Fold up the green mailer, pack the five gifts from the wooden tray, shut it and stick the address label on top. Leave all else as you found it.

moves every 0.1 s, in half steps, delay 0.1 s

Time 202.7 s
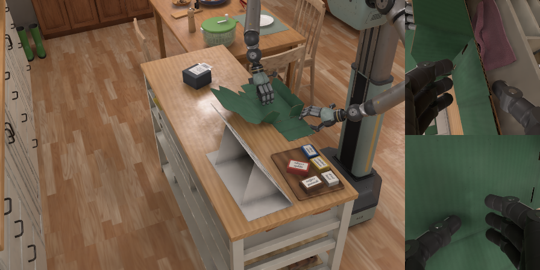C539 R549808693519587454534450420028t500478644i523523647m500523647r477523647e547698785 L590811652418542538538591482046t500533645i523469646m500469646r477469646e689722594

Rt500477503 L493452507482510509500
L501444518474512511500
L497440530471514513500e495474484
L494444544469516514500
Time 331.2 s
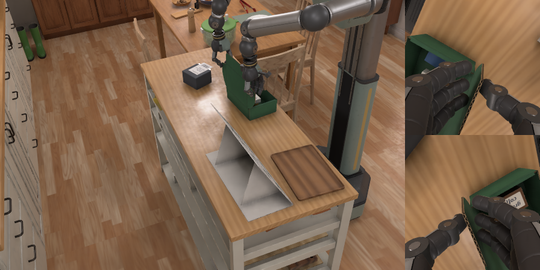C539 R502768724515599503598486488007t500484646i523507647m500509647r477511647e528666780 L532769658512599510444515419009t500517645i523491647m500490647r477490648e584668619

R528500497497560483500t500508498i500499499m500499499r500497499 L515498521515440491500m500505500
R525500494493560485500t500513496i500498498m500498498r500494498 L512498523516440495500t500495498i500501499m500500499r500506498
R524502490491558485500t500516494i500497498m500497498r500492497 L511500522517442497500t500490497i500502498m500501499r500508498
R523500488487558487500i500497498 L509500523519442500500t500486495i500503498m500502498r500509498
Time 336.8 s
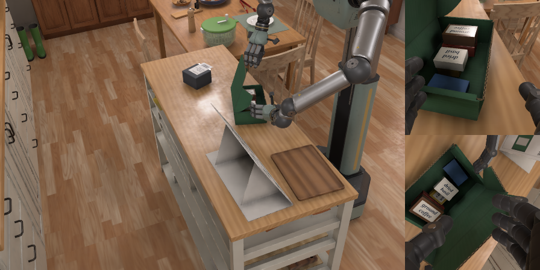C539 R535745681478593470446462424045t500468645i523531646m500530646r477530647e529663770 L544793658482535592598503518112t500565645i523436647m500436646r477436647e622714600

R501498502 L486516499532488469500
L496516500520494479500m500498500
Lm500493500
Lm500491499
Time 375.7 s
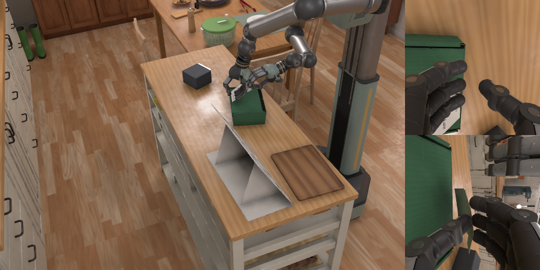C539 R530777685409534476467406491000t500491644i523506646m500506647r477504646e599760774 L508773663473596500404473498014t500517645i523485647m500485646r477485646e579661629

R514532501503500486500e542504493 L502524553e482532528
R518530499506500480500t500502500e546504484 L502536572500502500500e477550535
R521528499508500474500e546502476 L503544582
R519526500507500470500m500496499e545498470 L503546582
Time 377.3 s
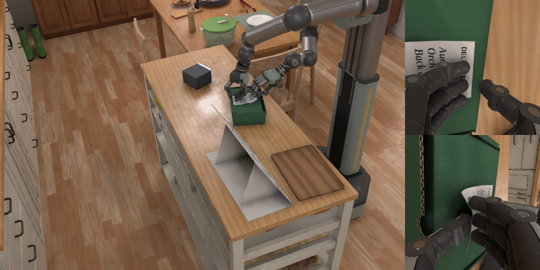C539 R536789685422559479444419484000t500491645i523505646m500506646r477503646e616761768 L510792687473596500404473499011t500517645i523488645m500488645r477487645e571678644

Li500493503
Lm500493503r500494503
L504512500
Li500493502
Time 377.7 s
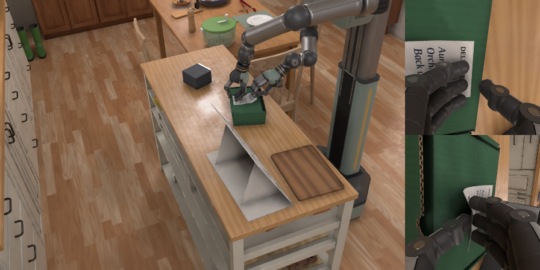C539 R536789685422559479444419484000t500491645i523505646m500506646r477503646e615761769 L510792687473596500404473499012t500517645i523487646m500487646r477487646e571678644

Rt500502499m500496499 Lm500493502r500494502
R501500502t500501500m500499500 Li500492503m500492503
R501502502t500499500i500501500m500501500 Lr500493503
Rr500501500 Li500492503
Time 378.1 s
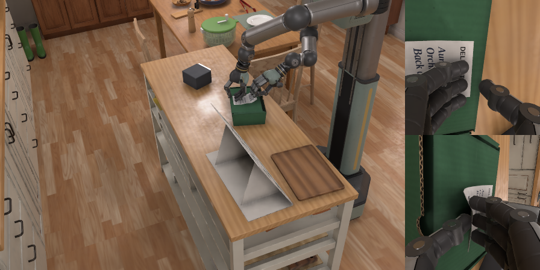C539 R536789685422558479444419484000t500491645i523506646m500506647r477503646e616761769 L510792687473596500404473499012t500517645i523486646m500487646r477486646e572678644

R498502501t500499500i500501500m500501500r500502500 Lm500492503
R499500503t500498500i500502500m500502500 Li500492502m500492502
R502498503t500496500i500503500m500504500r500504500 Lm500491502r500493502
R509498504t500492500i500507500m500508500r500509500 Li500491502
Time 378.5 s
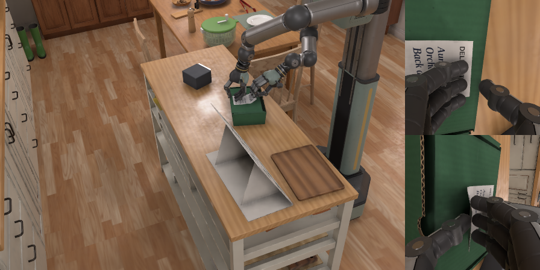C539 R536790685422558479444419484001t500489645i523507646m500508647r477505646e616761769 L510792687473596500404473499013t500517645i523486646m500486646r477486647e572678644

R517498501t500490500i500508501m500508500r500510501e524498497 Li500492503
R522498501t500490500i500506500e534498494 Li500492503
R528496499t500497500e534498494 Lm500492503r500493502
R532494502t500501500r500502500e527498498
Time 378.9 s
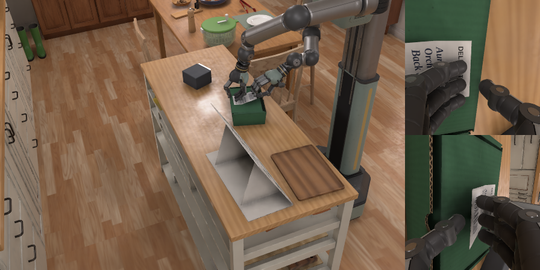C539 R539790685422559479444419484018t500480645i523515647m500515647r477514647e622761768 L509792687473596500404473499014t500517645i523485646m500485646r477485646e571678644

R534492503t500503500i500501500
R522496501r500501500
R507498500 Li500493503
hold
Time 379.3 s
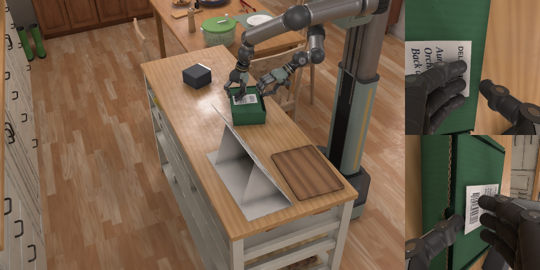C539 R545789685422559479444419484017t500482645i523516646m500516647r477515647e625760768 L509792687473596500404473499014t500517645i523485646m500485646r477485646e571678644

hold
R512490516t500498500i500502500m500502500r500502500e523498507 L513514499
R519480535500498500500t500495500i500506500m500505500r500506500e549494522 L523512500r500493503
R520476563501490497500t500492500i500509500m500509500r500509500e560494552 L538512500
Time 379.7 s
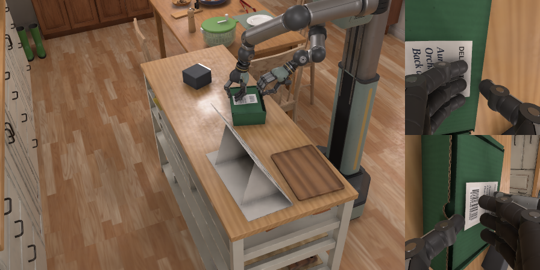C539 R546787688422559478443419484018t500481645i523516646m500517647r477516647e627760769 L510792687473596500404473499013t500517645i523486646m500486646r477485646e572678644

R514474588502484496500t500489500i500511500m500511500r500511500e540496588 L547512500
R504474603503478493500t500488500i500512500m500512500r500512500 L554514500
R495476604503474493500t500487500i500512500m500512500r500512500 L556516499i500491503
R494476602503474493500t500488500i500511500m500511500r500511500 L558516500m500491503
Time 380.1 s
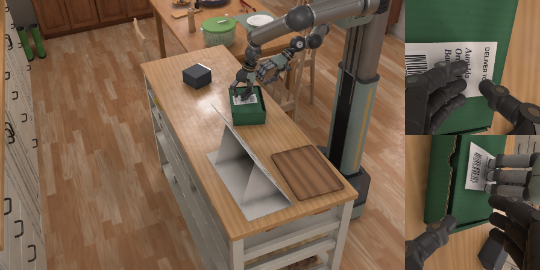C539 R548782707428562469443422475041t500470645i523529646m500529647r477529647e635759788 L519792687472596500404472499013t500517645i523486646m500486646r477487647e573677640

R500476596503476493500 L561516500r500490502
R505480577503482493500 L563514499
R503486552502488496500 L560512494i500489503m500489503
R503492524 L539512476r500490503
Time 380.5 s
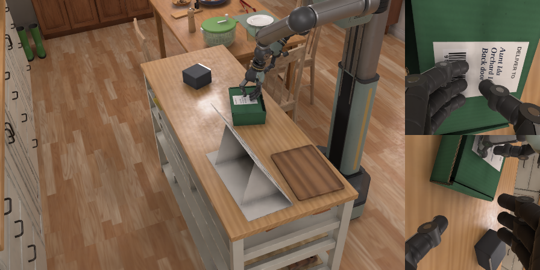C539 R548777726437566460444425464059t500461645i523537646m500538647r477537647e627752820 L529792687472596500404472499013t500517645i523486647m500486647r477485646e575676635

R503496505500498500500 L514510461i500489503r500491503
R502498496 L485508464
L462508476r500494502
L447508486i500494502m500495502
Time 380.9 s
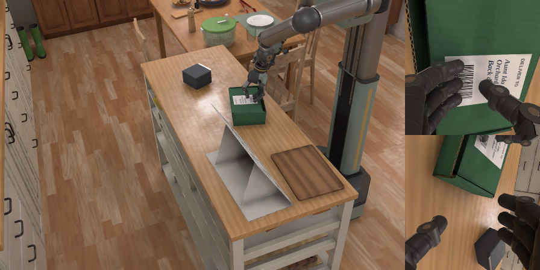C539 R549777728438567459445425463060t500461645i523538646m500538647r477538647e624748827 L530792683473596500404473499019t500517645i523480648m500480648r477480648e577676631

L442510493i500497501m500498501r500499500
L440510497i500500501m500501501r500501500
L440508497i500502501m500502501r500503500e493530519
L446508496i500503501m500503501r500504500
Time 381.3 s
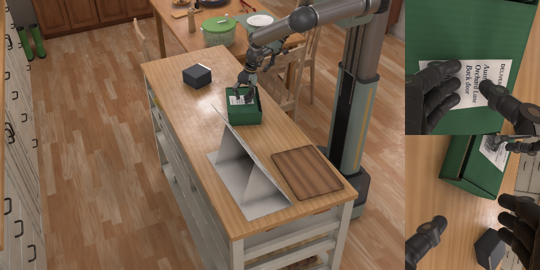C539 R548777728438567459445425463060t500461645i523538646m500538647r477538647e623748827 L518791682474597500403474499020t500517645i523478648m500479648r477479648e575677635

L456508497i500503500m500503500r500504499
L473506498i500503499m500503499r500504499
Li500502499m500502499r500503499
Li500502499m500502499
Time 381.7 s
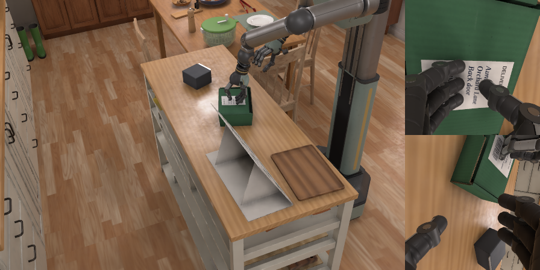C539 R548777728438567459445425463060t500461645i523538646m500538647r477538647e624748827 L510792681474597500403474499016t500517645i523483647m500483647r477483647e573680639

hold
Li500501500m500501500
Lm500501500
Li500501500
R503500498
hold
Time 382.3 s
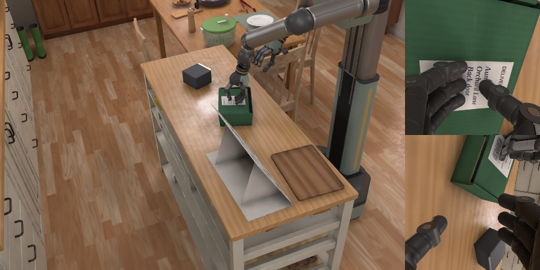C539 R548777728438567459445425463060t500461645i523538646m500538647r477538647e624748827 L509792681474596500404474499014t500517645i523485647m500485647r477485647e573680639

hold
hold
L502482499t500504500i500496500m500495500r500496500
L504460495t500507500i500491500m500491500r500491500
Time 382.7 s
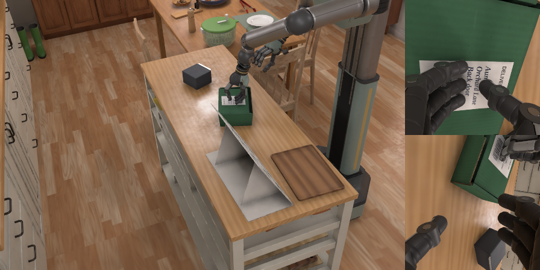C539 R548777727438567459445425463060t500461645i523538646m500538647r477538647e624749827 L510791681474596500404474499015t500517645i523485647m500485647r477485647e574680639

L514440473t500510500i500489500m500489500r500489500
L527432448t500512500i500488500m500489500r500489500
L532430426t500512500i500489500m500489500r500489500
L533434416t500513500i500488500m500489500r500489500
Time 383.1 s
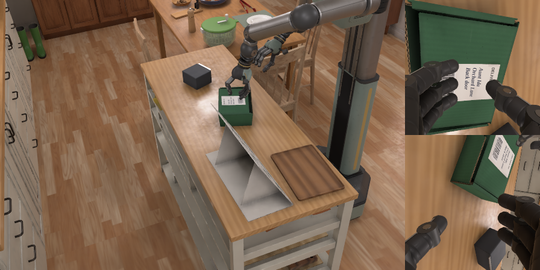C539 R548777727438567459445425463060t500461645i523538646m500538647r477538647e624748827 L514777672473596500404473499039t500529645i523472647m500472647r477472647e579669627

L534438414t500511500i500490500m500490500r500490500e552450431
L535448423e551456441
L527460441
L522474459
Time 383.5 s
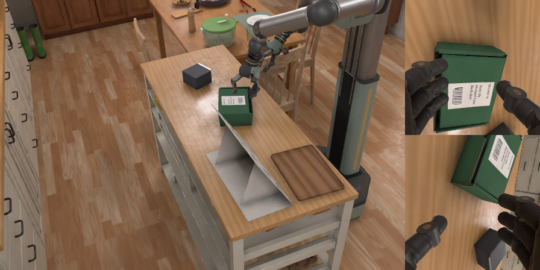C539 R548777727438567459445425463060t500461645i523538646m500538647r477538647e624748827 L520767656473596500404473499057t500538645i523463647m500463647r477463647e588662616

L512488481
L504496495
hold
hold
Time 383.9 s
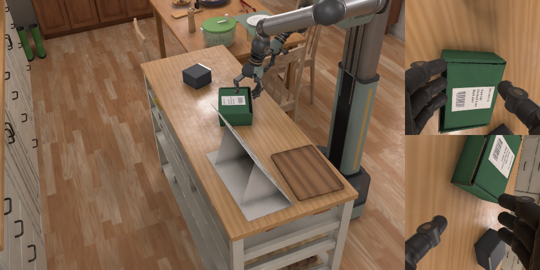C539 R548777727438567459445425463060t500461645i523538646m500538647r477538647e624748827 L522765652473596500404473499059t500539645i523462647m500463647r477462647e592659611

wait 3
L501498502
hold
hold
L503498501
hold
R503506493500502500500t500504500i500497500m500496500r500496500 L495502508t500497500i500504500m500504500r500504500
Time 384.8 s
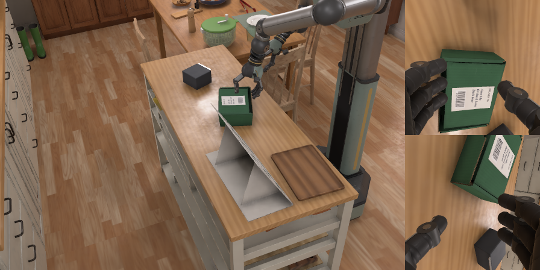C539 R548777727438567459445425463060t500461645i523538646m500538647r477538647e624748827 L522764652473596500404473499059t500539645i523462647m500463647r477462647e592659612

R503520482500504500500t500507500i500493500m500493500r500493500 L484510519t500493500i500507500m500507500r500507500
R499540463499508503500t500510500i500490500m500490500r500490500 L468520536500502500500t500490500i500510500m500510500r500510500
R497560445499514503500t500512500i500488500m500489500r500489500 L454528556500504500500t500488500i500511500m500511500r500511500
R500572434499516503500t500503500i500499500m500498500r500499500e516538404 L446534566t500488500i500512500m500512500r500512500
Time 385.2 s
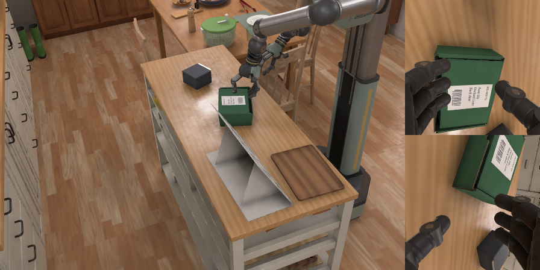C539 R548782723436566461444425465049t500466645i523532646m500532647r477532647e627752820 L518767656473596500404473499049t500534645i523468647m500468647r477468647e588661616

R501576432499516503500t500505499i500498500m500497500r500497500 L446538568498504501500t500488500i500512500m500512500r500512500
R496572437499516503500t500502500i500498500m500497500r500498500 L447538570i500507500m500507500r500507500
R493562446498514501500t500501500i500499500m500499500r500499500 L447536570501504502500t500496499i500502499m500502499r500502499
R487546463498510501500t500504499i500498499m500498499r500498499 L450538563501504502500t500499500i500502500m500502500r500502500
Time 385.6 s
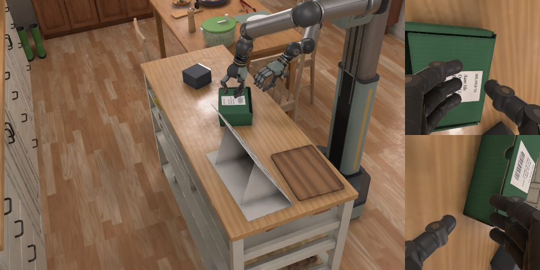C539 R547798709431565469441424472037t500472645i523527646m500527647r477527647e630759800 L505775671474597500404474502023t500522645i523481647m500481647r477481647e577669632

R477522486t500501500i500499500m500498500r500498500 L460542553t500497500i500504500m500504500r500504500
R478508499i500500501m500499500r500499500 L474544537499502503500t500498500i500501500m500501500r500501500
Rt500503499i500499500m500498500r500498500 L487546517t500494498i500503499m500503499r500503499
R501498502t500501500i500499500m500499500r500499500 L496542500t500498500i500501500m500501500r500501500
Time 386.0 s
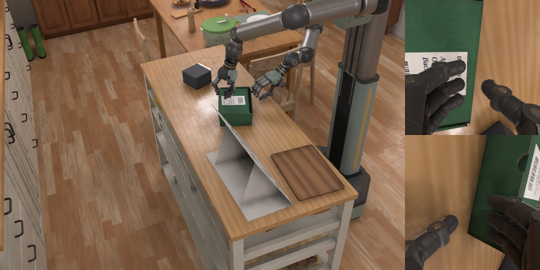C539 R542805704429564472441423476033t500473645i523526647m500525647r477525646e628760793 L495786683473596501404473504018t500519645i523483647m500484647r477484647e570681649

L500530496t500499500i500501500m500501500r500501500
Rt500503500i500498500m500498500r500498500 L505518497500500500500t500496499i500503499m500503499r500503499
Rt500500501i500499500m500499500r500499500 L513508499t500501501i500499500m500499500r500499500
Rt500501500 L527506498t500498499i500501500m500501500r500501500e506494482
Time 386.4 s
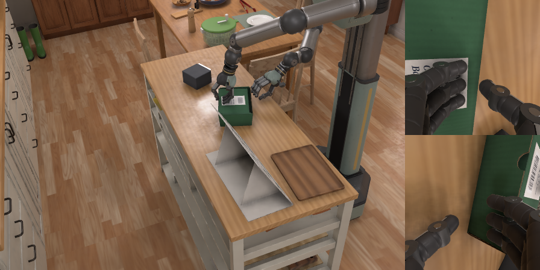C539 R542805704429564471441423476030t500476644i523524646m500523647r477523646e628760793 L495792683473596501404473505012t500516644i523486645m500487645r477487645e570684649

Ri500499500 L540504497t500494498i500502500m500502500r500502500e507488473
L548506494t500492497i500503500m500503500r500503500
L548504494t500502501i500496502m500496502r500496502
L545502496r500493502
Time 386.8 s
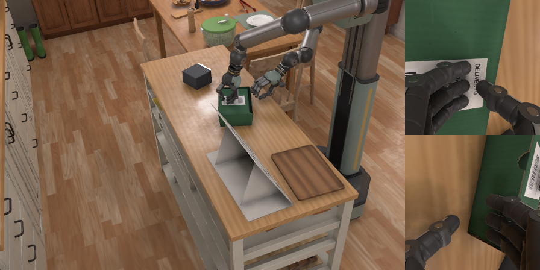C539 R542805704429564471441423476029t500476645i523524646m500523647r477523646e627760793 L503793682473596501404473505003t500511642i523491644m500491644r477491644e572682643

L544502499i500492503m500492503r500492503
L547504500i500493503m500492503r500493503
L550506498i500493503r500493503
L550508498i500493502m500493502
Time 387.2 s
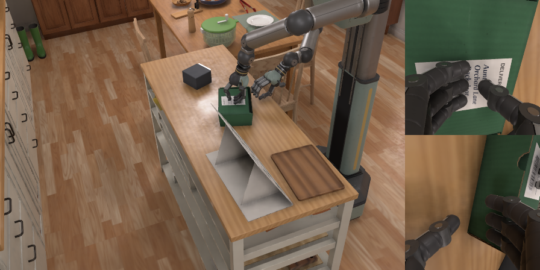C539 R542805704429564471441423476029t500476645i523523646m500523647r477523646e627760793 L511793682473596501404473505011t500516644i523487646m500487646r477487646e574680636

L547510497i500493502m500493502r500493502
L537508499i500492502m500492502
L521508499r500492502
Li500492502
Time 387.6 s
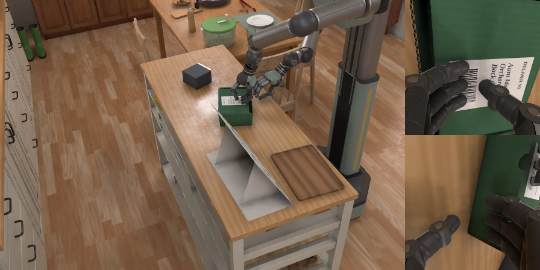C539 R542805704429564471441423476029t500476645i523523646m500523647r477523646e627760793 L518793682473596501404473504012t500516644i523487646m500486646r477487646e576680633

Lm500492502r500492502
L509508499
R513492506t500496500i500504500m500504500r500504500 L511498498t500504500i500488502m500488502r500488502
R532478518t500492500i500507500m500508500r500507500 L510476497t500508500i500483502m500483502r500483502
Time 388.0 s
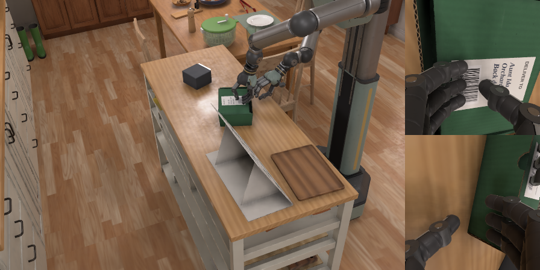C539 R542805704429564471441423476029t500476645i523523646m500523647r477523646e628760793 L518793682473596501404473504014t500517644i523485646m500485646r477485646e576679633

R537456541t500489500i500510500m500511500r500510500 L505452478t500511500i500480501m500480501r500480501
R525430572t500488500i500511500m500512500r500511500 L502430450t500512500i500489499m500489499r500489499
R514418588t500487500i500512500m500512500r500512500 L500428427t500512501e532446448
R507412589t500489500i500511500m500510500r500511500e509478569 L498432417t500513500i500496499m500496499r500496499e538446447
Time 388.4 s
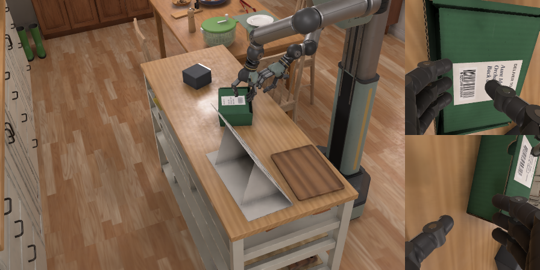C539 R548796713429564471440424476048t500467645i523532646m500533647r477532646e633758801 L519784676473596501404473505041t500526645i523467648m500467648r477467648e579673628

R506420576t500492500i500507500 L496438413t500513500i500494499m500494499r500494499e540454450
R508440556 L495440414t500512500i500492500m500492500r500492500
R508462537 L497444422t500509500
R505484516 L501456443i500496500r500496500
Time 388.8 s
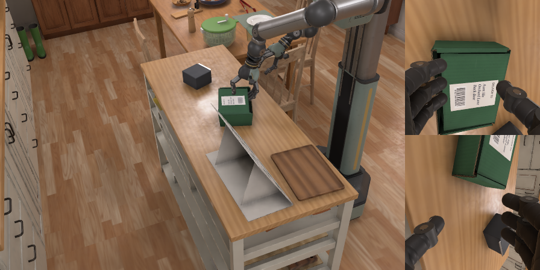C539 R550779730429564471440424476068t500457645i523542646m500542647r477542647e636753814 L518770657473596501404473505061t500539645i523461646m500461646r477461646e588662616

L501472467
L500486488
hold
hold
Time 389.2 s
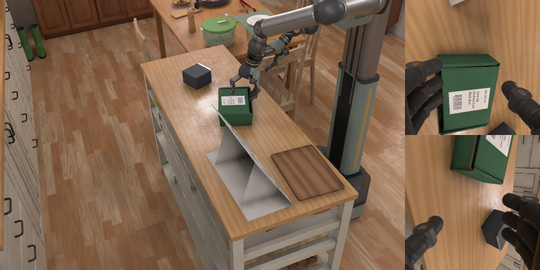C539 R550777731429564471441423475069t500456645i523542646m500542647r477543646e637752815 L518763649473596502404473505069t500544645i523457647m500458647r477457647e592659612

hold
hold
hold
hold
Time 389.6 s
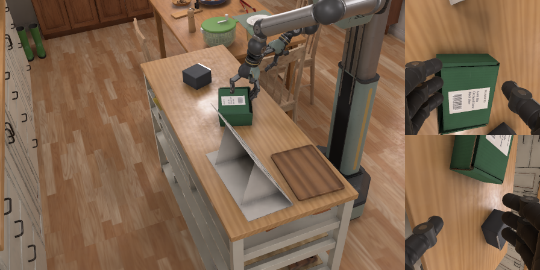C539 R550777731429564471441423475069t500456645i523542646m500542647r477543646e637752815 L518763649473596501404473505069t500544645i523457647m500458647r477457647e592659612

hold
hold
hold
hold
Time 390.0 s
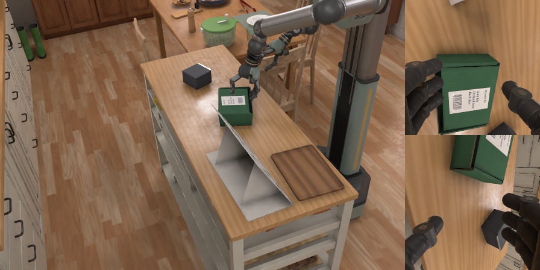C539 R550777731429564471441423476069t500456645i523542646m500542647r477543646e637752815 L518763649473596501404473505069t500544645i523457647m500458647r477457647e592659612

hold
hold
hold
hold
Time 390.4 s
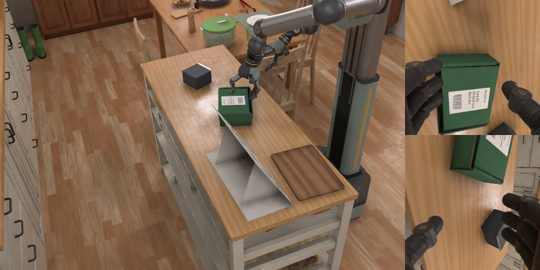C539 R550777731429564471441423476069t500456645i523542646m500542647r477543646e637752815 L518763649473596501404473505069t500544645i523457647m500458647r477457647e592659612

done
